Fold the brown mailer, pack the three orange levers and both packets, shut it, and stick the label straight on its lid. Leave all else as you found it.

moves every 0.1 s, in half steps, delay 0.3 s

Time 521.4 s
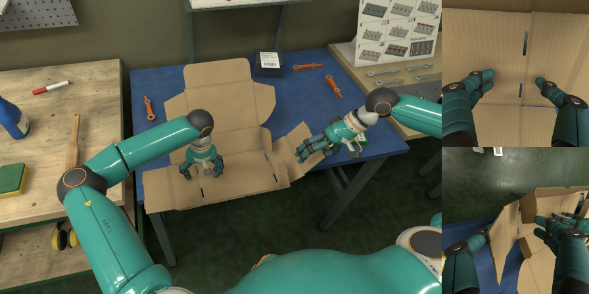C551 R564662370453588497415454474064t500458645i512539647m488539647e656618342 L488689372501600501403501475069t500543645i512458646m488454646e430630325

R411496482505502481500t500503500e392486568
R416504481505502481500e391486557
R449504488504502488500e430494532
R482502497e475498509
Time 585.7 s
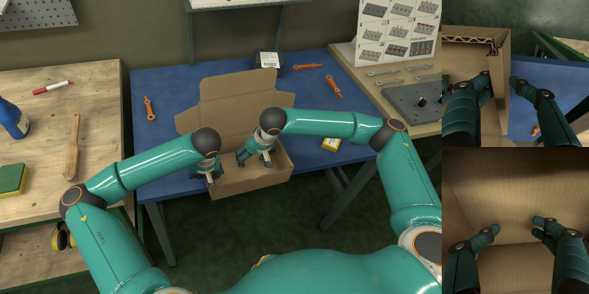C551 R529688386490598519404495472053t500466645i512536647m488535646e610636368 L488684367493597523404500471006t500497644i512473646m488474646e427642322

R501462498t500480500i500522499m500515500 Lt500497499i500502500
R518434499496504502500t500482500i500516499 Lt500499500i500501500m500503499
R541420496491508505500t500491500i500506500 Li500500501m500502499
R559416495485512509500i500499500
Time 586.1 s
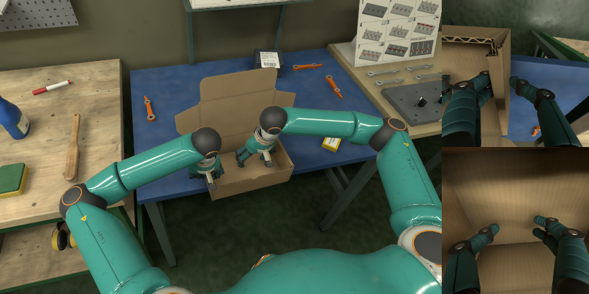C551 R530685386490598519404496472070t500457646i512546647m488543647e610635368 L489684367493597523404500471006t500497643i512473646m488474646e427643322

R569416495480514510500i500497500
R555436497471520515500m500501500 Lt500497498i500502499m500506499
R527460498460528522500t500492499 Lt500497498i500504499m500508499
R500480497455532526500t500497499e518510493 Lt500499499i500501499m500503499
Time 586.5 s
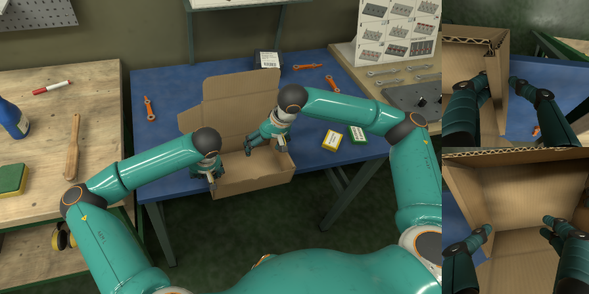C551 R538670385486598512403489479081t500453646i512553647m488550646e617629367 L489684367494597523404501471009t500497643i512471647m488471646e428642322

R487490497455534526500e511516496 Lm500503500
R482496497455534526500e511526496 Lt500498499
R481498495454534527500e515532494 Lt500499500i500499500m500502500
R481498495454534527500
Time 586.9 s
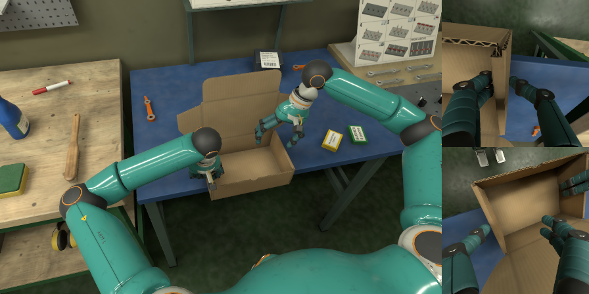C551 R542661384470595488405471505086t500447645i512551646m488551647e626628364 L488684367493597523404500471007t500497643i512473646m488473646e427642322

R481498495454534527500
R481500495454534527500 Lt500499500
R481500495456534527500
R478500493456532527500
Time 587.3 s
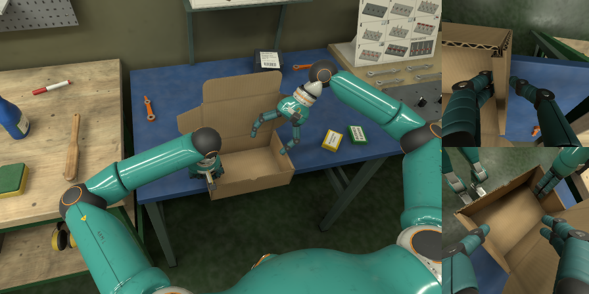C551 R538660383447579469417461540086t500447645i512551646m488551647e629634362 L488684367493597523404500471008t500497644i512472646m488473647e427642321

R473500489455532529500 Lt500499499
R452506483455534526500
R428510475458532526500e500552487
R406514468458530526500e483556492
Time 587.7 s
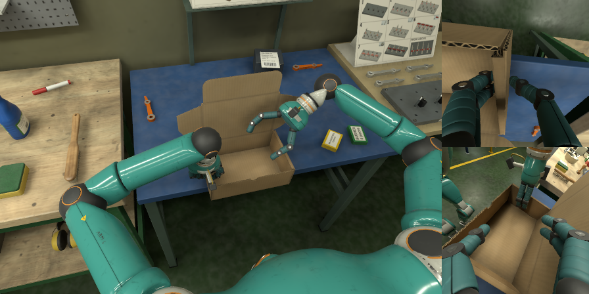C551 R533659381425554462439465571086t500447645i512551646m488551647e634643359 L488684367493597523404500471008t500497644i512472646m488473647e427642321

R397518464462528524500e470560497
R394520464475520516500e452548506
R394524467488510509500e437530517
R418524475
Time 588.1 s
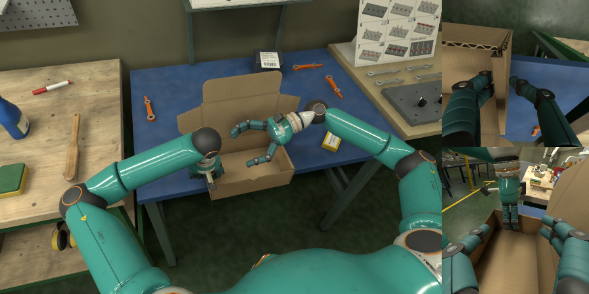C551 R516661376409528469463483591086t500447645i512551646m488551647e634654356 L488684367493597523404500471008t500497644i512472646m488473647e428642321

R454530485
R480528493
R494526498
R500524500
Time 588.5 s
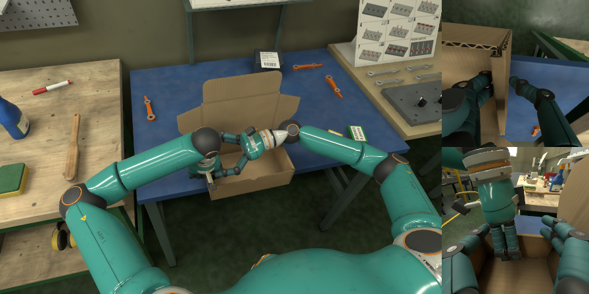C551 R496666369406520473470489595086t500447645i512551646m488551647e621663359 L488684367493597523404500471008t500497643i512472646m488473647e428642322

R502526501
R500534503t500501501
R500540503t500501501
R500542503
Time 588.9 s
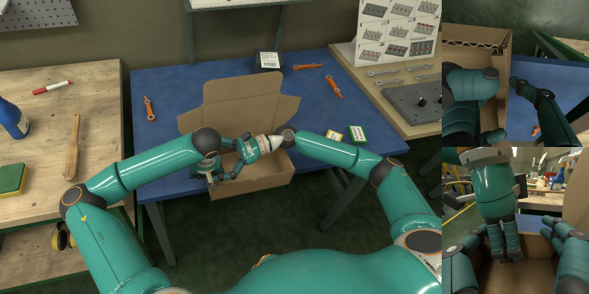C551 R495669369406519473470489595087t500447645i512551646m488551646e620666358 L489684367493597523404500471008t500497644i512472646m488473647e427642321

hold
Rt500501500
hold
hold
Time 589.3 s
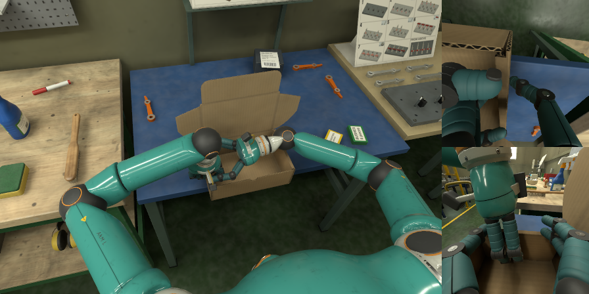C551 R495669369405517472470490595087t500448646i512551646m488552646e619667357 L489684366493597523404500470008t500498644i512472646m488473647e427642321

R502516501t500507500i500493500m500492500
R503494502t500512500i500488500m500487500 Lt500497499
R506474505509500495500i500488500 Li500501500m500503499
R518454506508496496500i500489500m500487500
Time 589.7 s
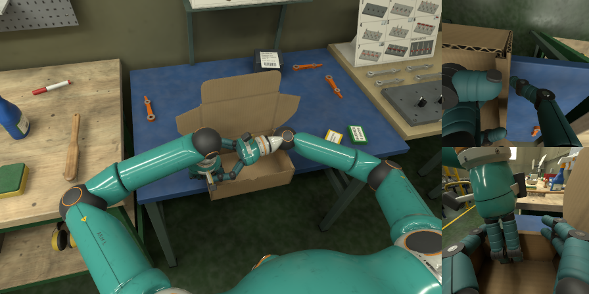C551 R495669369406518472470491595085t500449645i512550646m488552646e619667358 L489685367493597523404500471008t500498644i512472646m488473647e428643321

R555456514516490492500t500504500i500495500m500495500e534450506
R590466527523484487500t500505500i500496500m500496500e551446499 Lm500504499
R610476534527480485500t500502500i500495500m500495500e556448493 Lt500497498i500502500m500505499
R610484531526478482500t500512498i500487498m500486498 Lt500499499i500499500m500503499
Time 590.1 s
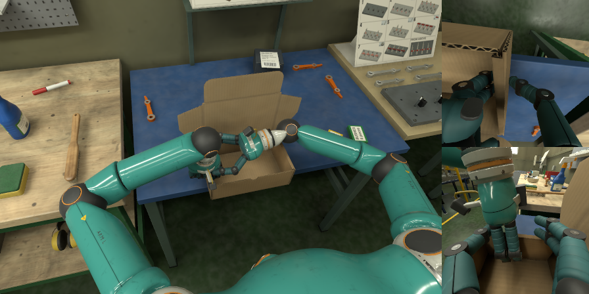C551 R500663370407524471467486593065t500456646i512537646m488538646e623659359 L488684367493597522405500470007t500497644i512472646m488472646e428642322

R598486527531474479500t500503500i500498500m500498500 Lt500500499m500502500
R583490523537470475500t500514498i500493499m500492499 Lt500499500i500499500
R558494517542466474500t500497501i500507501m500506501 Lt500499500
R537498514544464473500 Lt500499500
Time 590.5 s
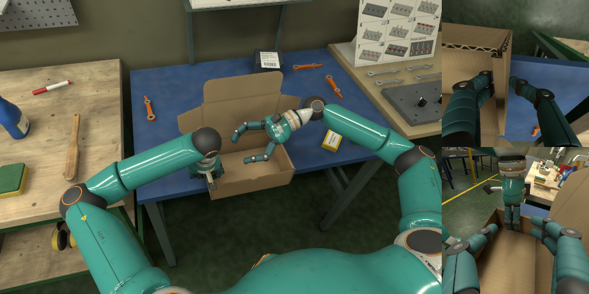C551 R520659376415539465453474585049t500464645i512530646m488531646e632651358 L489684367493597523404500471007t500497643i512472646m488472646e428642321

R524502508545464471500
R520502507545464471500
R518502506545464471500i500501500
R518502506545466471500
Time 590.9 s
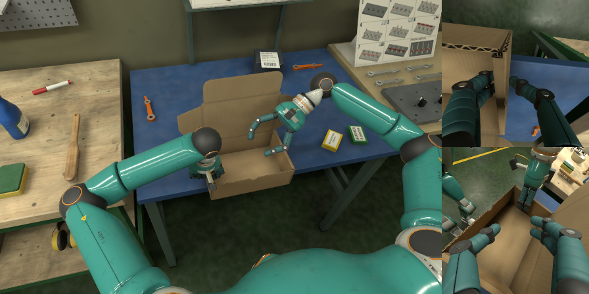C551 R533659380437568463426462556053t500464646i512535647m488534646e630639361 L488684367493597523404500471008t500497644i512472646m488472647e428642321

R516504505545466471500
R515506504545466471500e478458509
R513508503545466471500
R512514504545466471500
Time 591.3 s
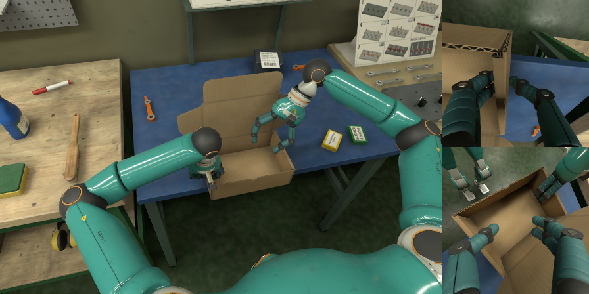C551 R537660381458587474410465526055t500463646i512536647m488535646e625632364 L488684367493597523404500471008t500497644i512472646m488472647e428642321

R498536506541468473500
R482562507537472475500
R471586511532478482500
R469596514524484488500
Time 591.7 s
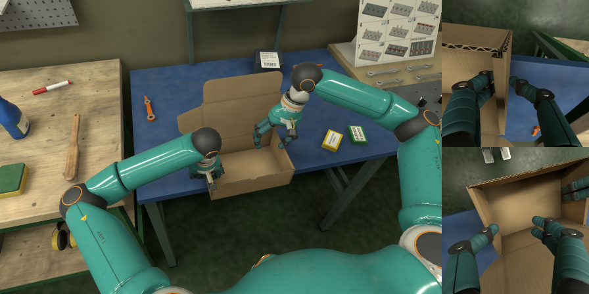C551 R539665383484599500402484489055t500463646i512536647m488535646e619625366 L489684367493597523404500471008t500497644i512472646m488472647e428642322

R480588513515492497500
R491568511509496502500
R501552506 Lm500504499
R502540501503500502500 Li500501500m500505499
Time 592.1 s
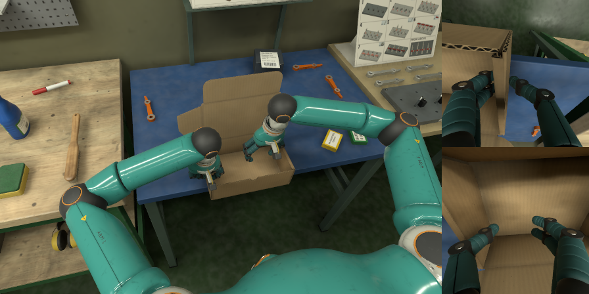C551 R534681385493598516403497475055t500463646i512536647m488535646e613630368 L488684367493597523404500471008t500497644i512472646m488472647e428642322

R503526500 Lt500498499i500502500m500506499
R504526501 Li500503500
Lt500497498m500507498
Lt500497498i500504499m500508498
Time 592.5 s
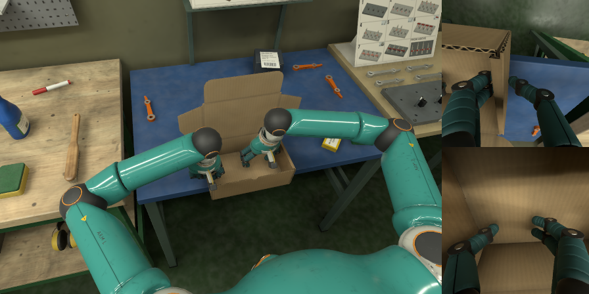C551 R533688386491597521403497474055t500463645i512535646m488535646e613635368 L489684367493597523404500471008t500496643i512471646m488471647e428642322

Ri500501502 Lt500498499i500503500m500506499
Lt500499500i500501500m500502500
Lt500501500i500499500m500499500
Rt500501500 Lt500503500i500497500m500497500
Ri500502502 Lt500504500i500496500m500496500
Lt500505501i500495500m500496500
Ri500502503 Lt500522502i500488500m500489500
R504526501497502500500i500503503 Lt500534502i500482500m500483499
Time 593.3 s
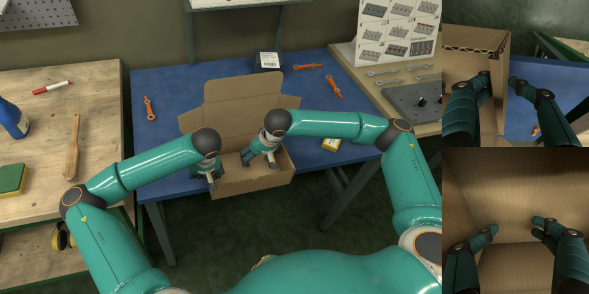C551 R533688386491597521403497474055t500462645i512535646m488535646e613636368 L488684366493597523404500471012t500498643i512470646m488469647e427643322

Rt500502501 Li500486500m500487499
Lt500522500i500494500m500495499
Li500501500m500502500
Ri500504502 Lt500505500i500505500m500506500
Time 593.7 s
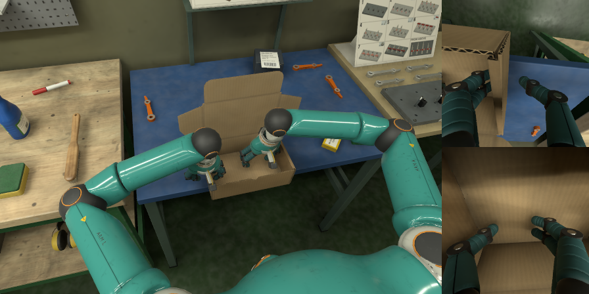C551 R533688386491597520403496474055t500462645i512534646m488535646e613636368 L488684366493597523404500471047t500521645i512457647m488457647e427643321

Rt500502500i500504502 Li500507500m500507500
Li500507500m500507500
Ri500505502 Li500507500m500506500
hold
